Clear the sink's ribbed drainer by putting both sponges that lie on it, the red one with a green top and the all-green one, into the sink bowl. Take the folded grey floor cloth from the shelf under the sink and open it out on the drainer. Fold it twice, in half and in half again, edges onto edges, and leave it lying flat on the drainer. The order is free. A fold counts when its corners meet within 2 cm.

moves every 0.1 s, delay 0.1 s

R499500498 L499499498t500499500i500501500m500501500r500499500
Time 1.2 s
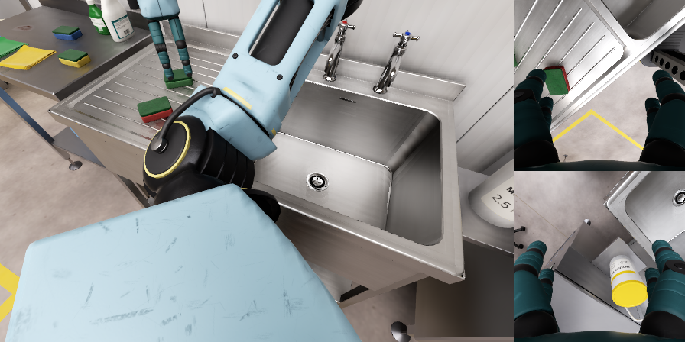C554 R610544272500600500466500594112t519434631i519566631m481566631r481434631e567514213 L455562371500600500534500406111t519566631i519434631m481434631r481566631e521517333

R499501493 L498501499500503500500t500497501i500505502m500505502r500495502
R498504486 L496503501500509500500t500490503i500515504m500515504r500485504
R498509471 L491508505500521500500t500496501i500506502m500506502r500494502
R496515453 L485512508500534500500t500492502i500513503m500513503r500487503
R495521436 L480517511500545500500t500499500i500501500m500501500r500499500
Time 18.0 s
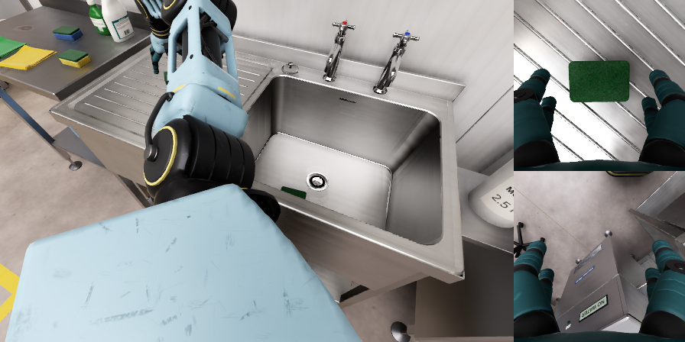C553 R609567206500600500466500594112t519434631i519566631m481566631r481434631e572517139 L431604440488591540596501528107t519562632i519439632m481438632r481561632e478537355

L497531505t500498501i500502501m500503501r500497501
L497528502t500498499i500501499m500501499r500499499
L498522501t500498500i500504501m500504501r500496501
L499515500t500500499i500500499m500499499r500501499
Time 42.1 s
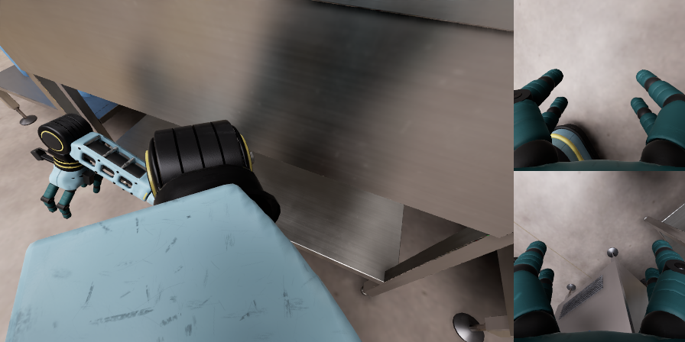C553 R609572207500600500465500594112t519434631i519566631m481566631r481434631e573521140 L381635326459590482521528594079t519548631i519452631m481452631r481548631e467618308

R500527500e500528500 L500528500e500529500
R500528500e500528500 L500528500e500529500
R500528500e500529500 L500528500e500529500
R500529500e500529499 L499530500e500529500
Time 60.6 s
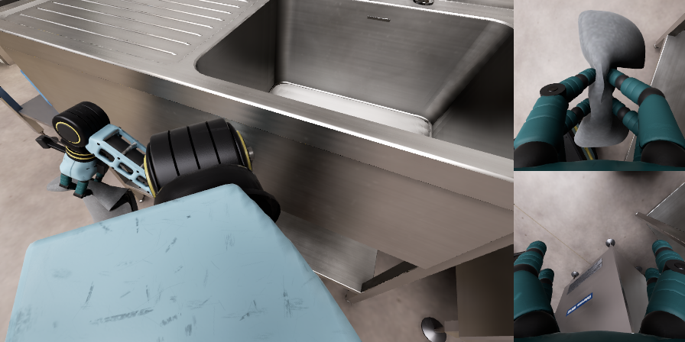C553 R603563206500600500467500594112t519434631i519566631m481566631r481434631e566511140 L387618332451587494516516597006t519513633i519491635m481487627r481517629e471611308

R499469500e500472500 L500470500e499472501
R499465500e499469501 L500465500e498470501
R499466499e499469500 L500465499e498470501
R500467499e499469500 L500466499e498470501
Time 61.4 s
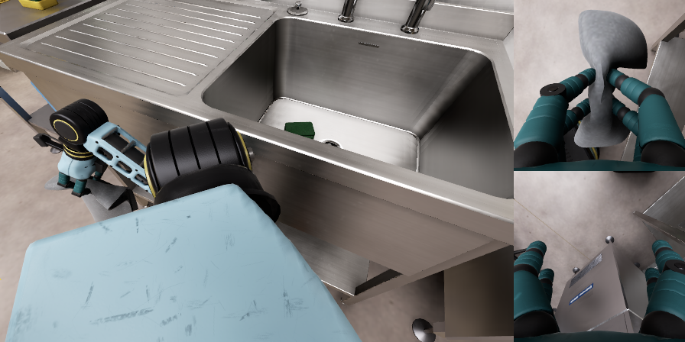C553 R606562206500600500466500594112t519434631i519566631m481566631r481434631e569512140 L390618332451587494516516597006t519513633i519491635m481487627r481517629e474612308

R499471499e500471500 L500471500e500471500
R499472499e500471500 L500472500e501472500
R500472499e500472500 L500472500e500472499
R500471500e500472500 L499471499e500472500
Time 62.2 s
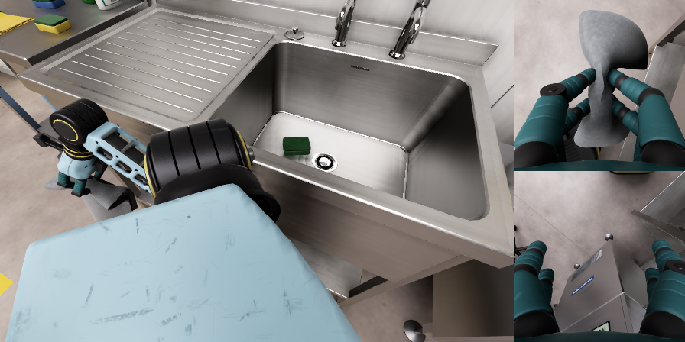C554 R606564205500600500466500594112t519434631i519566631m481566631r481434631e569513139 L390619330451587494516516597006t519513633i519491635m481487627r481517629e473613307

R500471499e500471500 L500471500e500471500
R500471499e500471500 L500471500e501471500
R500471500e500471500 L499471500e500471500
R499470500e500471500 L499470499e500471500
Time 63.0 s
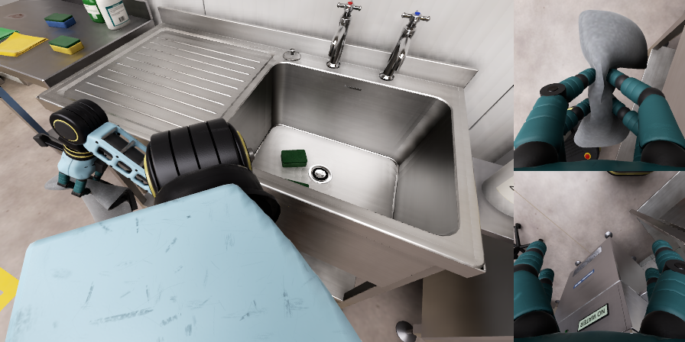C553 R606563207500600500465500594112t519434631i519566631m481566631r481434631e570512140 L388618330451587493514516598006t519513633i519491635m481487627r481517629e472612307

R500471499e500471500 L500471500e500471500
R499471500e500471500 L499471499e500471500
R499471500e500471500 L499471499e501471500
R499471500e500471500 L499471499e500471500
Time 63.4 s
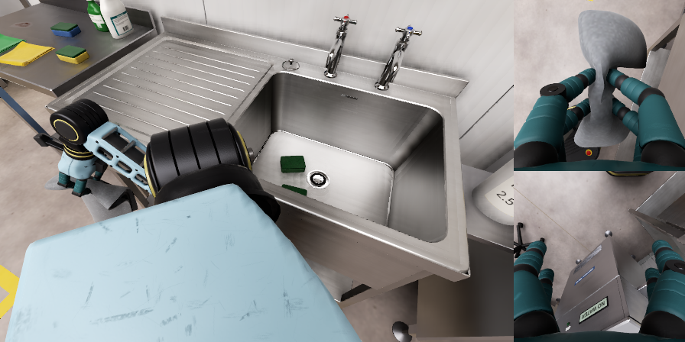C554 R607563206500600500466500594112t519434631i519566631m481566631r481434631e570512139 L390618330451587494515516598006t519513633i519491635m481487627r481517629e474612307

R499471499e500471500 L500471500e500471500
R500472499e500471499 L500472500e501472499
R500475499e500472499 L500474500e502472498
R500479499e500474499 L500478499e503474498
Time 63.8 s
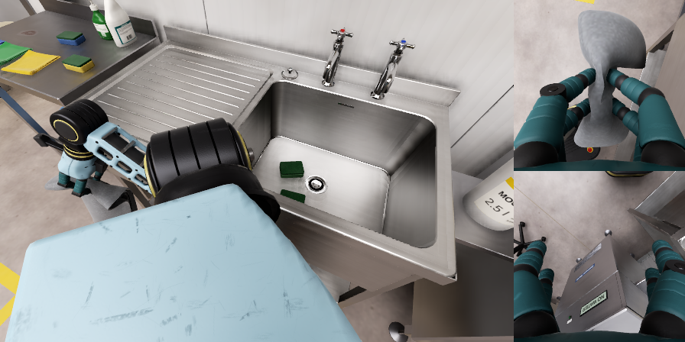C553 R608562207500600500467500594112t519434631i519566631m481566631r481434631e570511141 L392617334451587494516516597006t519513633i519491635m481487627r481517629e476611310

R499483499e500480499 L500483499e503479498
R499488499e500487499 L500489499e502486499
hold
R499497500 L499497500
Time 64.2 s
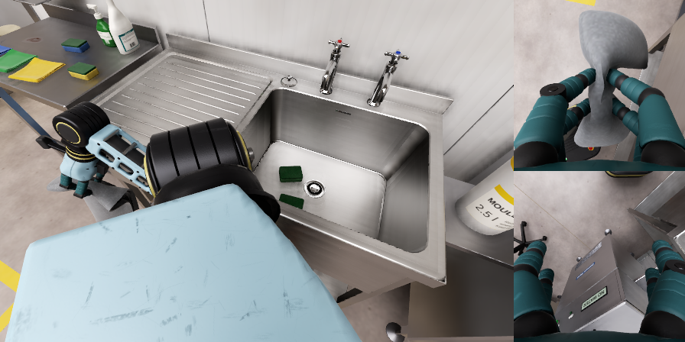C554 R607567205500600500465500594112t519434631i519566631m481566631r481434631e571516138 L390622329451587493515516598006t519513633i519491635m481487627r481517629e475615305

hold
hold
hold
hold
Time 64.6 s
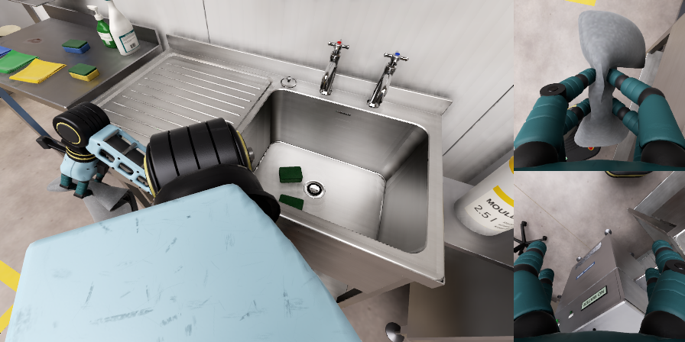C554 R608570206500600500466500594112t519434631i519566631m481566631r481434631e571520139 L392626331451587494516516597006t519513633i519491635m481487627r481517629e476619307

hold
hold
hold
hold
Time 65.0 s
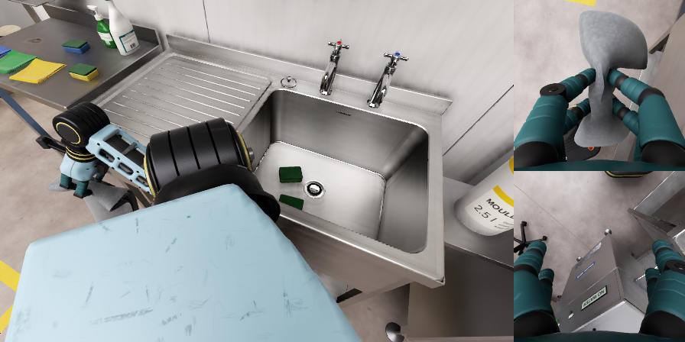C554 R608570206500600500466500594112t519434631i519566631m481566631r481434631e571519139 L392625331451587494516516597006t519513633i519491635m481487627r481517629e476619307

hold
hold
hold
hold
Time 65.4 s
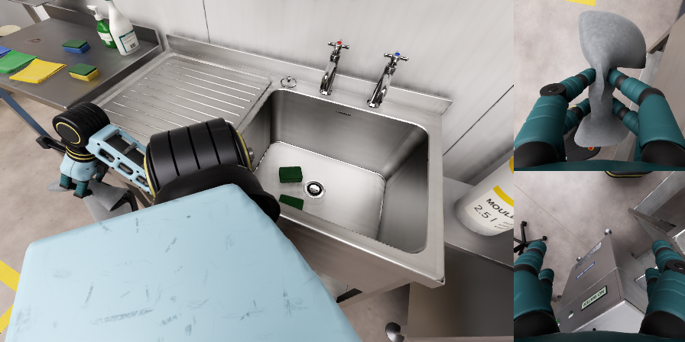C554 R608570206500600500466500594112t519434631i519566631m481566631r481434631e571519139 L392625331451587494516516597006t519513633i519491635m481487627r481517629e476619307

hold
L501490502501501500500e500497509
L503479505502503499500e500493522
L506457510504506498500e497483544
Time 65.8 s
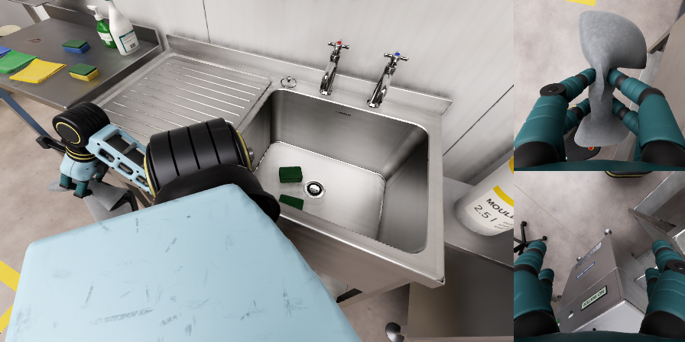C554 R608570206500600500466500594112t519434631i519566631m481566631r481434631e571519139 L392624331451587494516515597006t519513633i519491635m481487627r481517629e476618309

L509438515506509496500e493470563
L512423520508511495500e488455576
L515416524509512494500e490438583
L521417532509513494500e502423584
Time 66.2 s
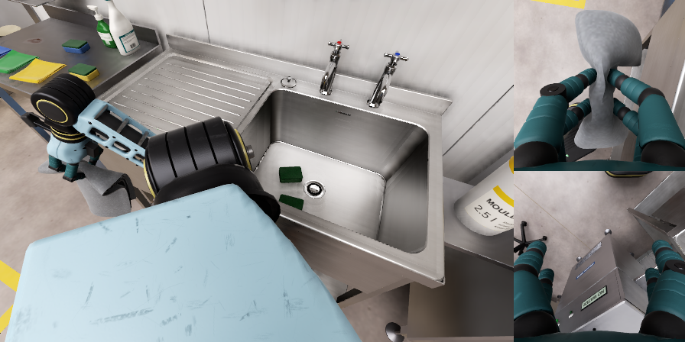C554 R608570206500600500466500594112t519434631i519566631m481566631r481434631e571519139 L395606337455589504526508596006t519513633i519491634m481488627r481517629e474607330

L528422539509513493500e516413577
L537434547510511491500e531414562
L544446553511508489500e541421545
L549461559512506488500r500491497e546438528
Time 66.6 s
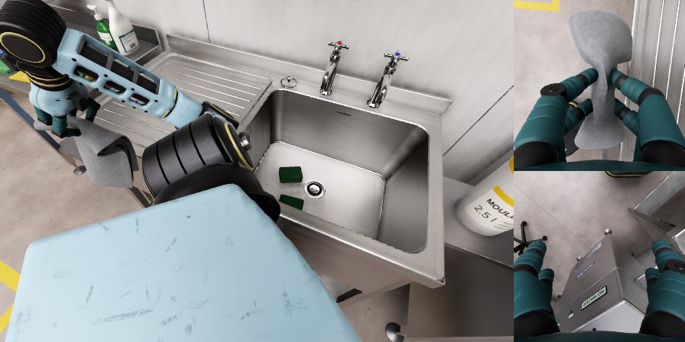C554 R608570206500600500466500594112t519434631i519566631m481566631r481434631e571519139 L405583350463591519539496592006t519513633i519491634m481488627r481518629e482582351

L553473563512505487500m500504499e548454515
L557483567512505487500e553462506
L559489570511505487500e558461500
L561492571511506487500e561455495
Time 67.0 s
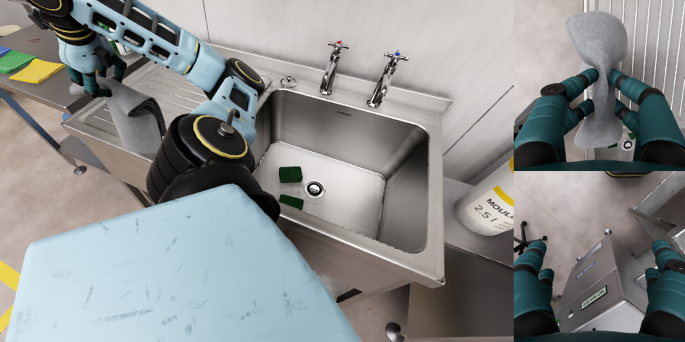C554 R608570206500600500466500594112t519434631i519566631m481566631r481434631e571519139 L422576370477592531542481589005t519513633i519492634m481488627r481517629e498569355

L561493572512506487500e559447490
L561493572512505487500e552445485
L561493573513505487500e540455485
L560494574513505488500e528469487
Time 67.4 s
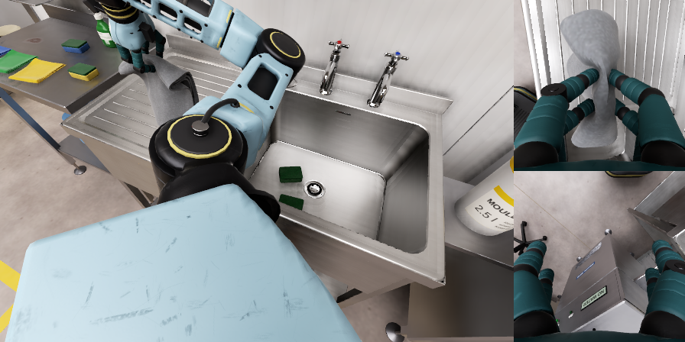C554 R606567206500600500466500594112t519434631i519566631m481566631r481434631e569516138 L437572391491591541542466584005t519513633i519492634m481489627r481517629e511550351

L559496575512505488500e519483490
L558498576511504488500
L558501576510504489500
L557503577510503489500
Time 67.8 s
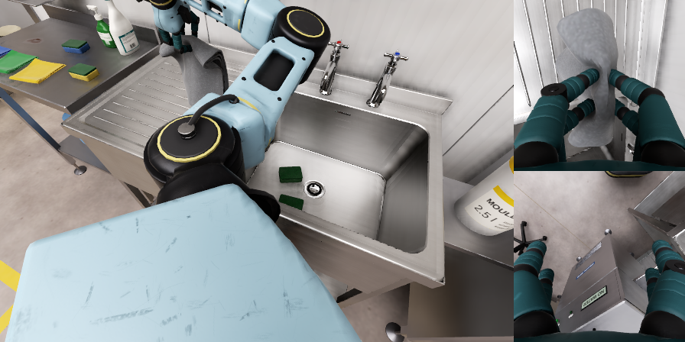C553 R607566206500600500466500594112t519434631i519566631m481566631r481434631e570516139 L456570416504586551541452578005t518513633i519492634m481488627r481517629e516545349

L556504577510503489500t500479491
L555505578510503489500
L552508575509503490500
L544521560505502493500m500505498
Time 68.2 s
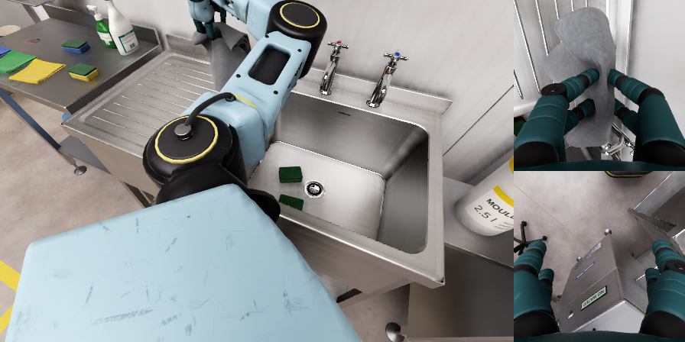C554 R607567205500600500465500594112t519434631i519566631m481566631r481434631e570516138 L473573439515581557537442572004t518513633i519492634m481488627r481517629e511544350

L532534540500501498500
L515545511494499503500
L501549488489498508500
L490547468484498511500
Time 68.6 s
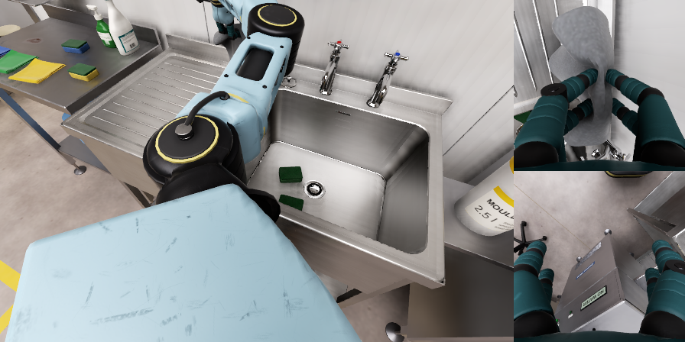C554 R606567206500600500465500594112t519434631i519566631m481566631r481434631e569517138 L481584452516582555537443573004t518513633i519492634m481488627r481516629e506549353

L483541457481498513500
L478536451480498514500
L477534448479497515500
L477533449480497514500e514526491
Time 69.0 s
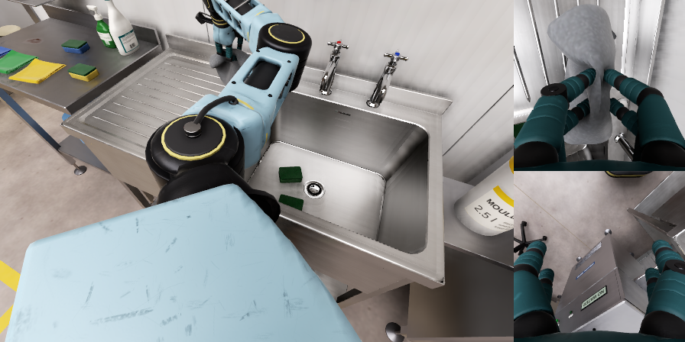C554 R607567205500600500465500594112t519434631i519566631m481566631r481434631e570516138 L477597439503592539541463583004t519512633i519491635m481487627r481515628e512555350

L478534451481497513500
L479535454483498512500
L481536457485498511500
L483538462487499509500
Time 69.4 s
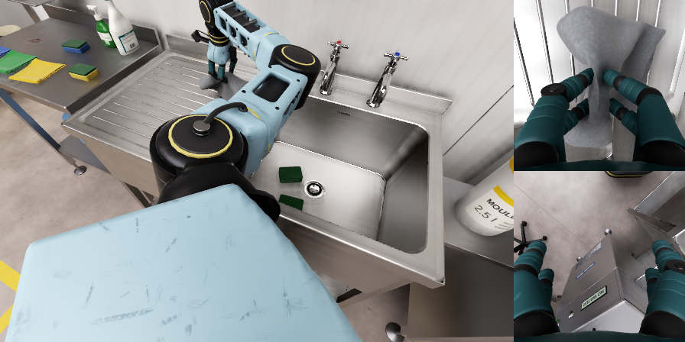C554 R607567205500600500465500594112t519434631i519566631m481566631r481434631e570516138 L469608423489597521543485589004t519511632i519490635m481487627r481515628e516563347

L486538468489499508500
L491537479492499505500
L496534488
L498527496
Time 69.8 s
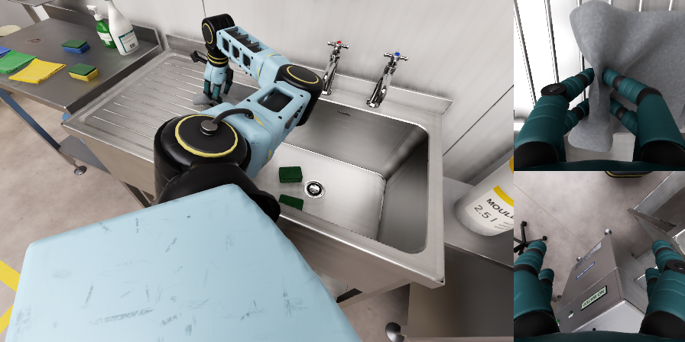C554 R607567205500600500465500594112t519434631i519566631m481566631r481434631e570516138 L465620414482598511542498591003t519510632i519490635m481487627r481515628e517569344

L499519499
Lt500484493i500527485m500504499r500497499
L500504499t500488496i500522490m500498501r500503501
Lt500490496i500520490m500496501r500505501
